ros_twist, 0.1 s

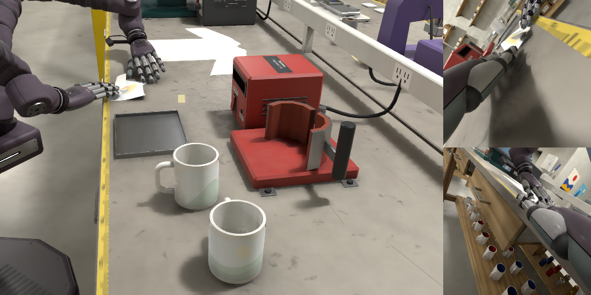R 232 330 818, -15 41 -90, -7 90 43, 32, tips 61 118 83, 27 159 110, 4 171 116, -19 162 110, -41 136 96. L 220 606 830, 37 -5 -93, -68 66 -31, 32, tips 61 -118 82, 28 -160 109, 4 -171 116, -18 -161 111, -41 -136 96. Camera 1119 -381 1366, -45 74 -50, 84 54 3

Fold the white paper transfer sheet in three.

right_twist: {linear: {x: 0.000, y: 0.000, z: 0.000}, angular: {x: 0.00, y: 0.00, z: 0.00}}
right_gripper: {position: 0.032}
right_thumb: {thumb_x: 0.000, thumb_y: 0.000, thumb_z: 0.000}
right_index: {index_x: 0.000, index_y: 0.000, index_z: 0.000}
right_middle: {middle_x: 0.000, middle_y: 0.000, middle_z: 0.000}
right_ring: {ring_x: 0.000, ring_y: 0.000, ring_z: 0.000}
right_little: {little_x: 0.000, little_y: 0.000, little_z: 0.000}
left_twist: {linear: {x: 0.000, y: 0.000, z: 0.000}, angular: {x: 0.00, y: 0.00, z: 0.00}}
left_gripper: {position: 0.031}
left_thumb: {thumb_x: 0.000, thumb_y: 0.000, thumb_z: 0.000}
left_index: {index_x: 0.000, index_y: 0.000, index_z: 0.000}
left_middle: {middle_x: 0.000, middle_y: 0.000, middle_z: 0.000}
left_ring: {ring_x: 0.000, ring_y: 0.000, ring_z: 0.000}
left_little: {little_x: 0.000, little_y: 0.000, little_z: 0.000}
